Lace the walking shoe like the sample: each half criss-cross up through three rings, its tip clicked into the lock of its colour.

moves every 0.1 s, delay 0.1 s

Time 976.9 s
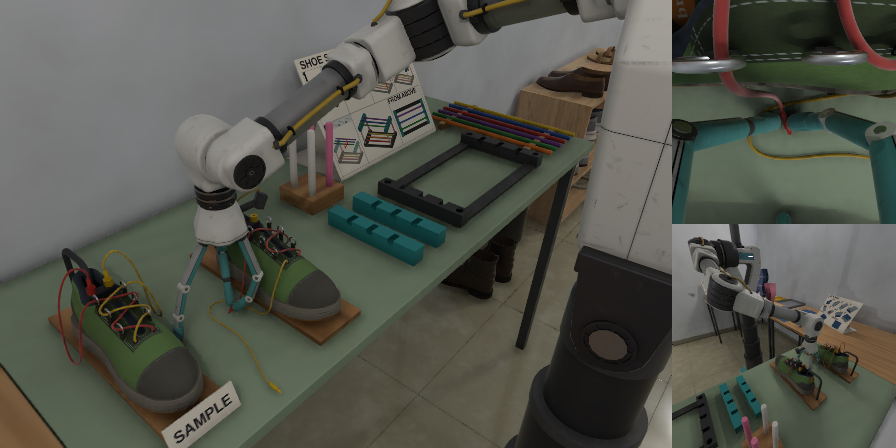C533 R458657424500600500529500404067t500490699i508505699m413550698e536549458

Ri496497499
Rt500505499i497497499
Rt500505499i495496499
Rt500506499i494495498
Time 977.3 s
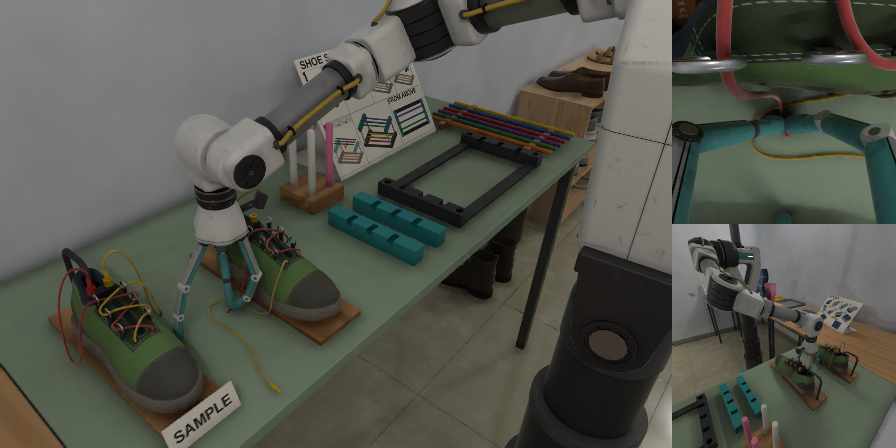C533 R458657424500600500529500404061t500495699i505503699m413550698e536549458

Rt500507498i492493497
Rt500507497
Ri493492496
Ri494491496
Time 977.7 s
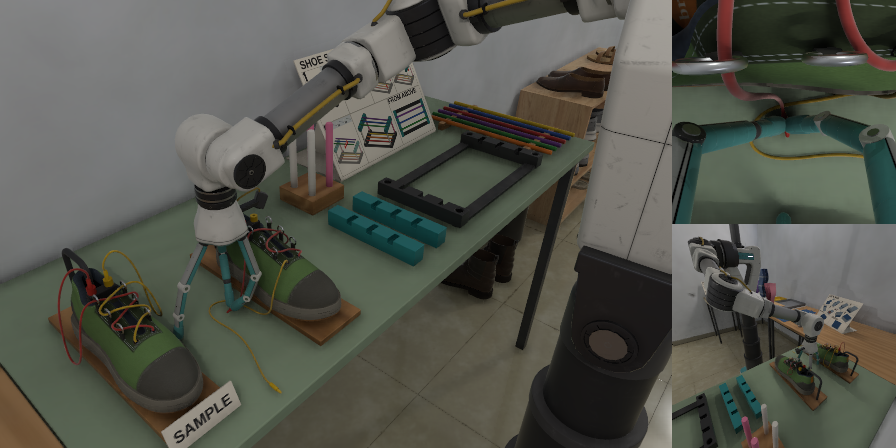C533 R458657424500600500529501404061t500496699i504504699m413550698e536549458

hold
hold
R500498498
R500496498
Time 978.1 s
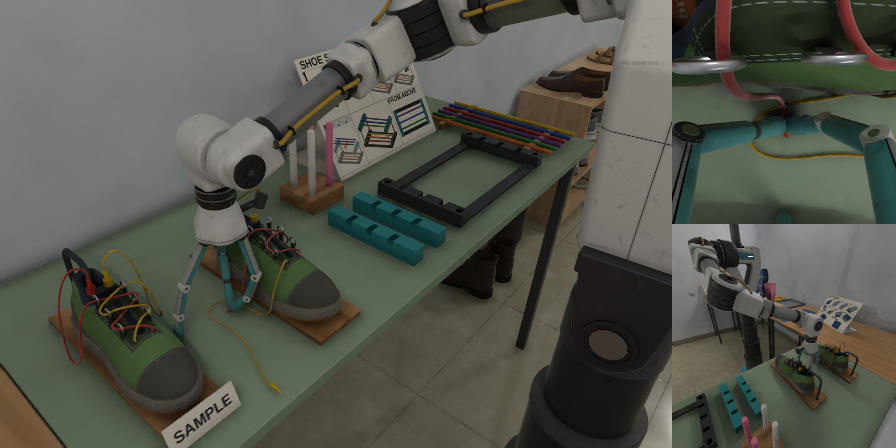C533 R458657424500600500529500404061t500496699i504504699m413550698e536549458

R500494498
R500492498
R499491498
R499490498
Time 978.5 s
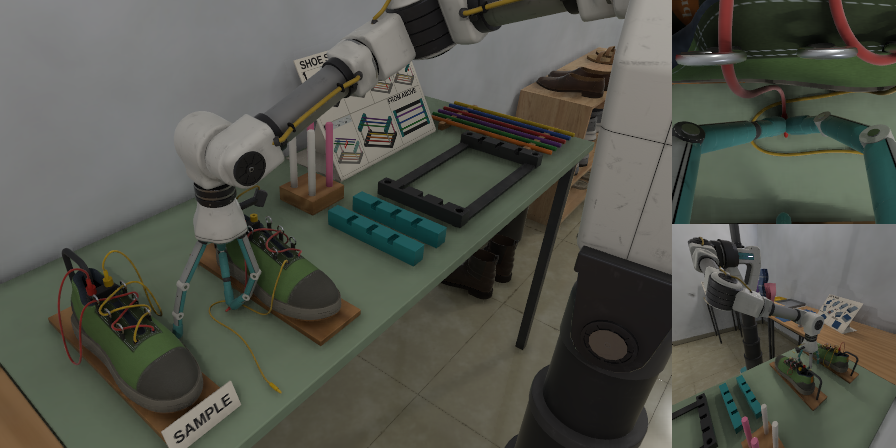C533 R458655424500600500529500404061t500496699i504504699m413550698e536548458

R499490498
R500490498
R500492497
R500493497
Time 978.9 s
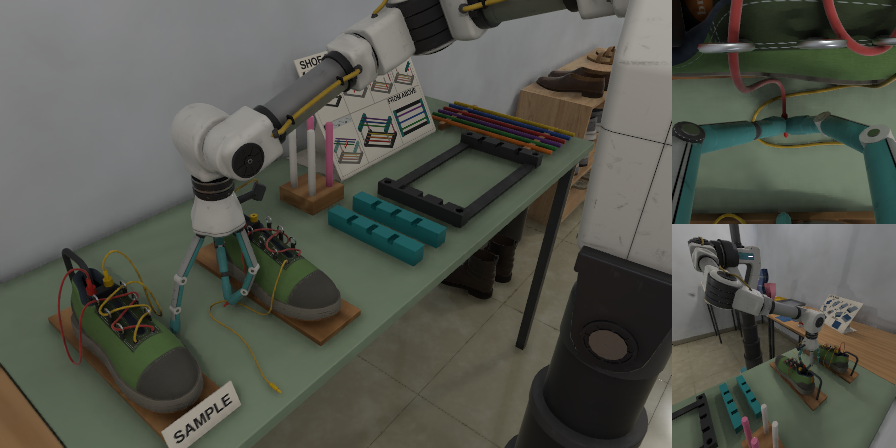C533 R458652423499600500529501404061t500496699i504504699m413550698e536547459

hold
hold
hold
R500494499499500501500
R500487499498499501500
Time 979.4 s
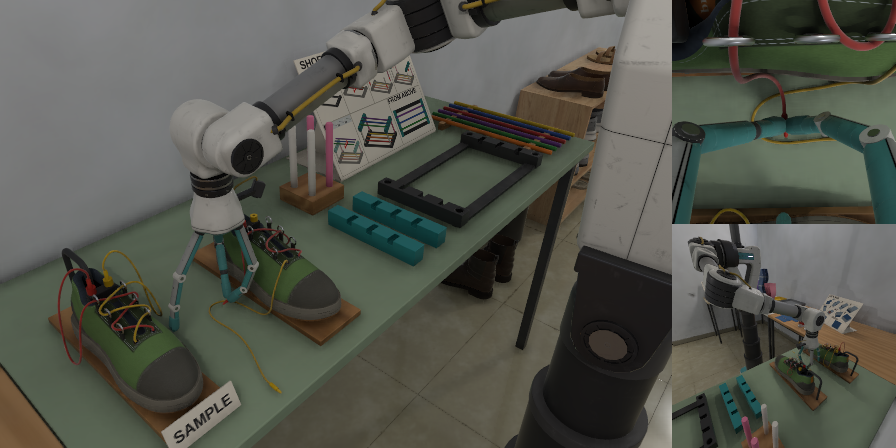C533 R458651423500600500529501404061t500496699i504504699m413550698e536546459

R501479499497498502500
R501473499497497503500
R501470499496496503500
R501469499496496503500
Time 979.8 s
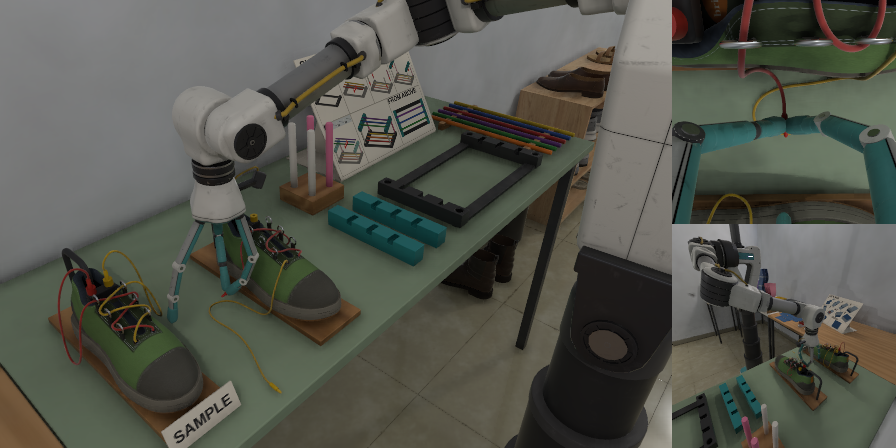C533 R458647423498600498530499405061t500496699i504504699m413550698e538544462

R501469499494496504500
R500469499492496506500
R500469499490496507500
R500469498488495508500
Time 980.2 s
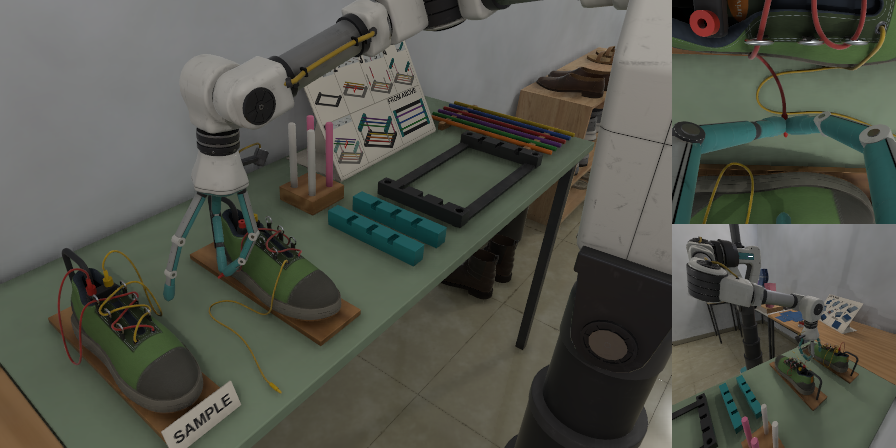C533 R457636422493599491535494407061t500496699i504504699m413550698e542539467

R500469497487495509500
R500470497487495510500
R499470496487496509500
R498471494487496509500
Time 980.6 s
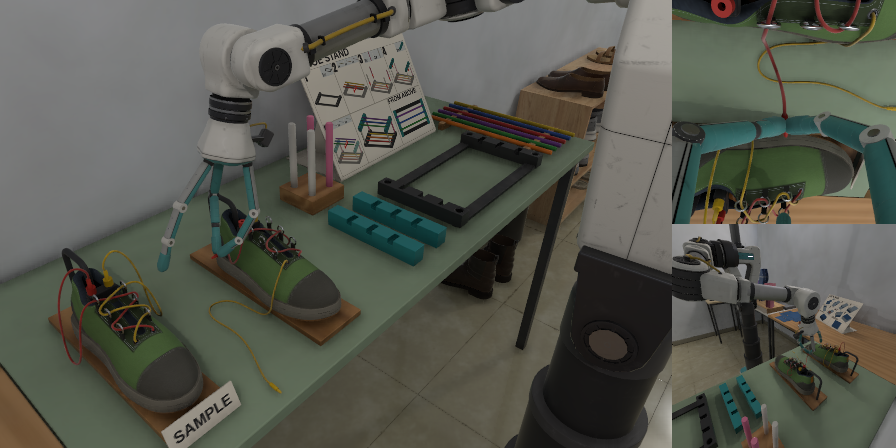C533 R457627421485596478541486410061t500496699i504504699m413550698e551538474

R497472491487496508500
R496474488487495508500e516500508
R496474487487495508500
R496474487488495508500
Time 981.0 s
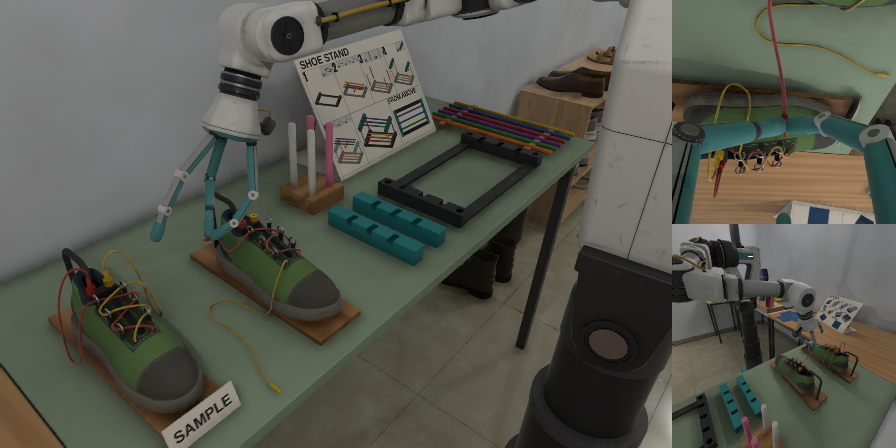C533 R455616418476589462548476415061t500496699i504504699m413550698e558538477

R497474487487496508500
R496474487487496508500
R495475486488496507500
R493476484490496506500
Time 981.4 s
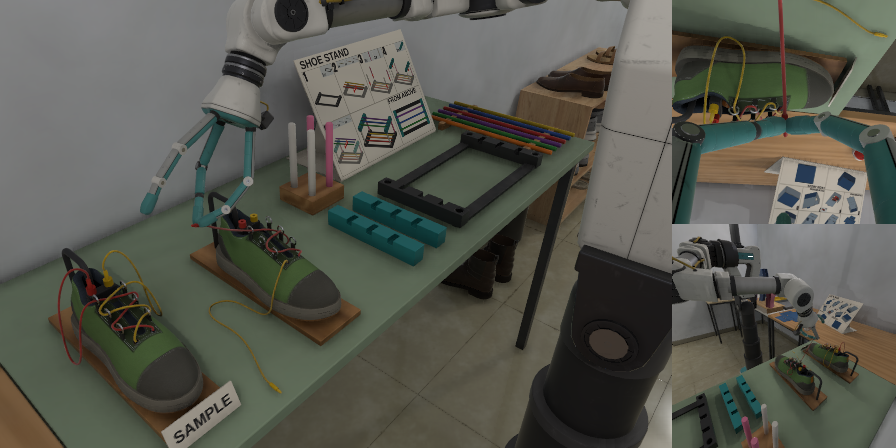C533 R453607413470580448554469422060t500496699i504504699m413550698e562539479

R491478481492497505500
R490479479493498504500
R490479479494499503500e493499497
R490480480495499503500
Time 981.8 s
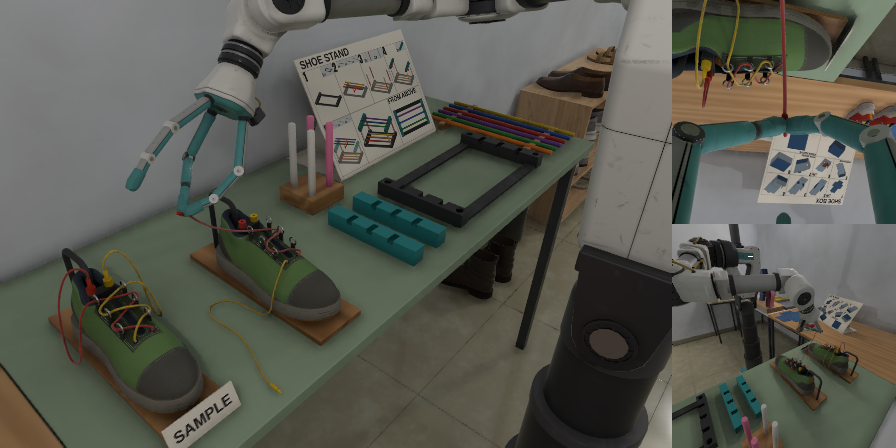C533 R450599407467572438559465428060t500496699i504504699m413550698e562541478

R491483483496499502500
R493487486496500502500
R496491491
hold
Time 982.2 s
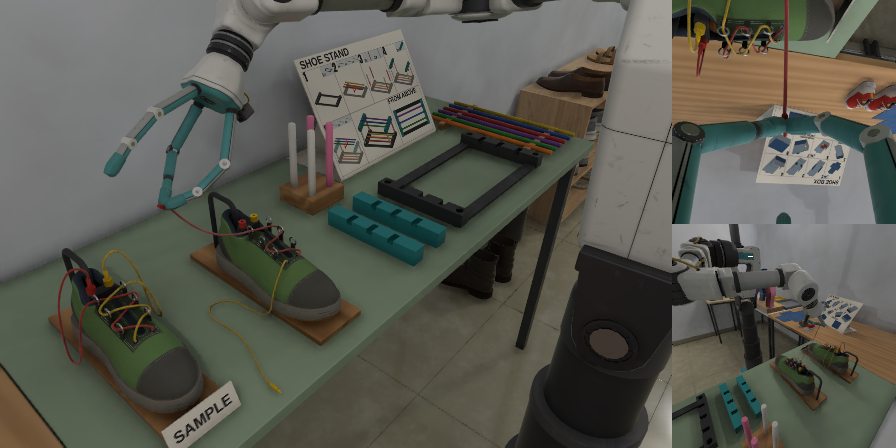C533 R447593402466568435561463430060t500496699i504504699m413550698e559540477

hold
R501499498
hold
hold
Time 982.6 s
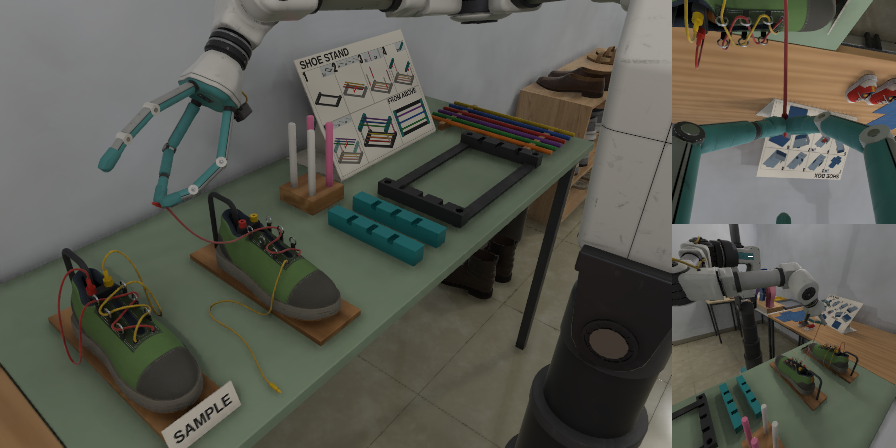C533 R447592400465566434561462430060t500496699i504504699m413550698e559541477

hold
hold
R500498497
R499496496
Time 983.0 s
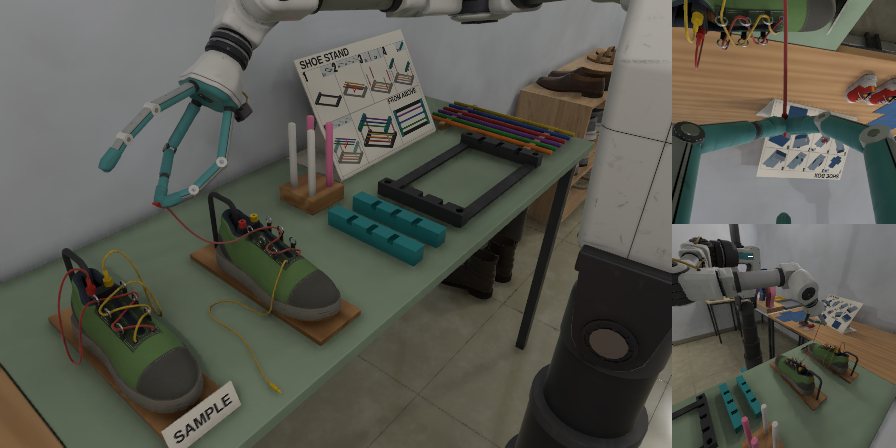C533 R447592400465566434561462430060t500496699i504504699m413550698e559541477

R498495495
R498494494
R498494493
R498494493
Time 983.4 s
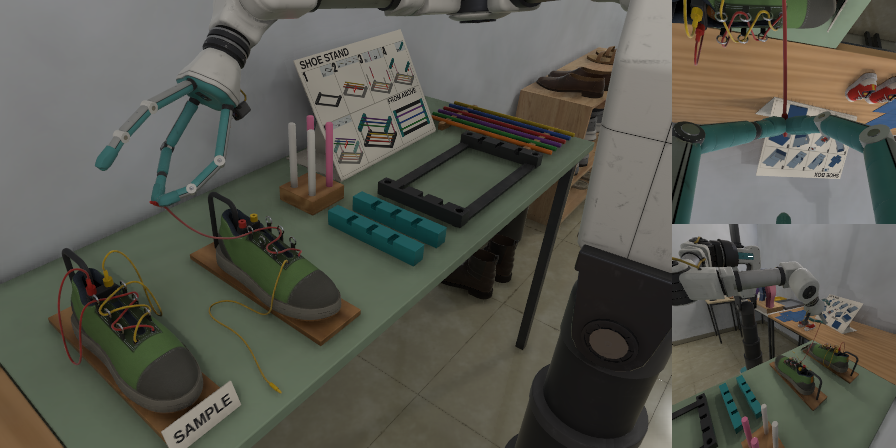C533 R446591399465566434561462430060t500496699i504504699m413550698e558540477

R498495493
R498495494
R498495495
R498495496
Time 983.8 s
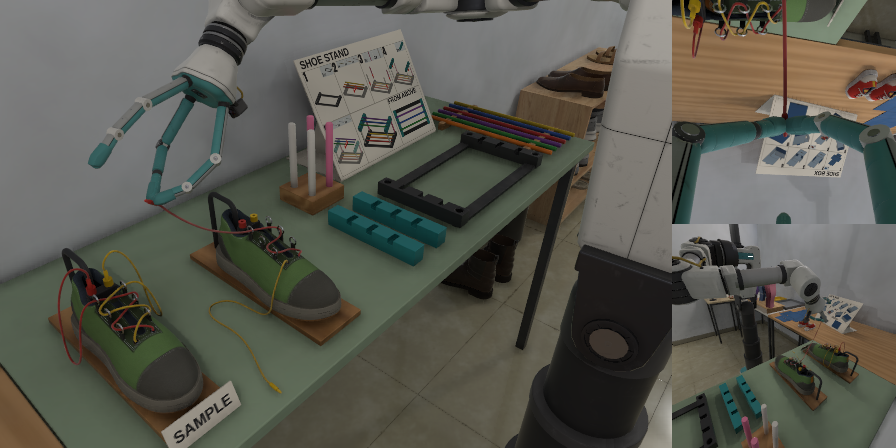C533 R445589397465566434561462430060t500496699i504504699m413550698e557540476

hold
hold
hold
hold
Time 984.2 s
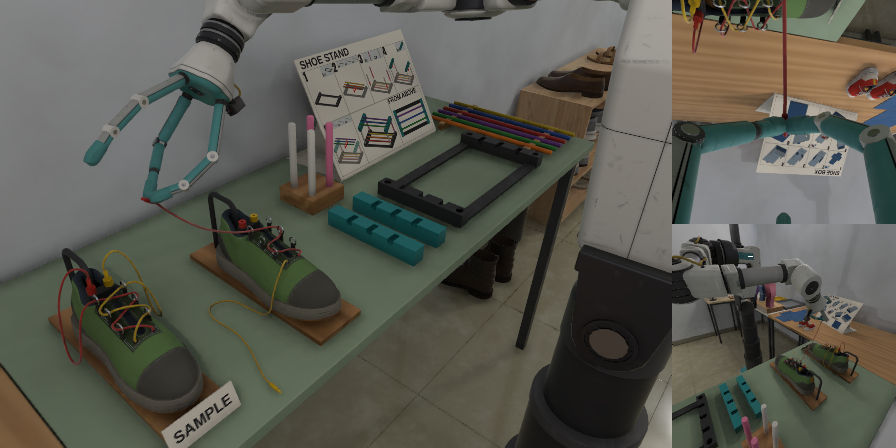C533 R445588397465566434561462430060t500496699i504504699m413550698e556539476

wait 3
R501500500499502498500
R502501502498505495500
R503501506497510490500
R504502508495513487500
